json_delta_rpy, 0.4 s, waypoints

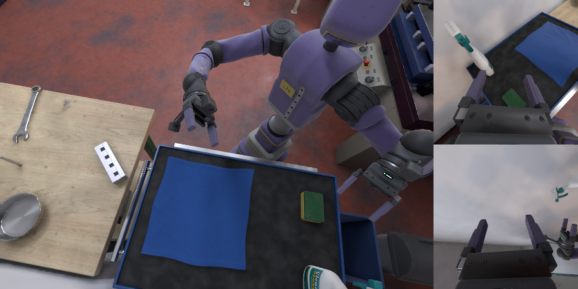R 481 32 384, 42 88 24, -46 43 -77, 68. L 268 345 318, 85 15 -50, 3 -97 -24, 68. Camera 590 200 769, -28 -31 -91, -82 58 5

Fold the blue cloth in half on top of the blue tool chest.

{"right": {"position": {"x": 11.8, "y": 4.2, "z": -85.8}, "rotation": {"roll": -59.0, "pitch": -28.6, "yaw": 18.7}}, "left": {"position": {"x": 0.1, "y": 0.0, "z": 0.1}, "rotation": {"roll": 0.1, "pitch": -0.1, "yaw": 0.0}}}
